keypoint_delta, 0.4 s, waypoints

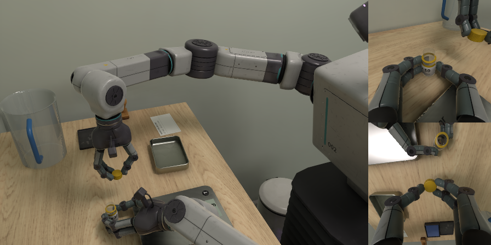R -175 588 660, 0 100 0, -97 0 -26, 16, tips 0 -18 145, 12 18 147, -12 13 146. L -175 649 571, -87 34 36, 38 0 92, 23, tips 0 20 145, 12 -20 146, -12 -21 147. Camera 676, 0 55 83, 100 0 0

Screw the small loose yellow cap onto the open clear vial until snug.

R494500427484500496513499503t500508497i500492497m500495498 L500500500494500486505500513t500491497i500506498m500508498
